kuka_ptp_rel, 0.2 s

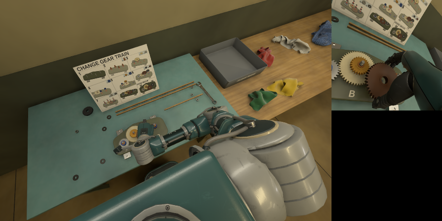R joints 26 27 -88 118 -15 -103 103, 334 -9 942, 10 -2 -99, 94 -33 10, 86, tips 15 -4 125, 24 96 125, 6 97 125, -10 43 56, -22 42 51. Torso joints 914. Base. Camera 109 -30 1615, 40 -19 -90, -43 -90 0

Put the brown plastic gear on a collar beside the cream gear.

PTP_REL {A1 -0.42, A2 0.08, A3 -0.46, A4 -1.41, A5 -0.80, A6 1.70, A7 0.29}
GRIP(71.0)
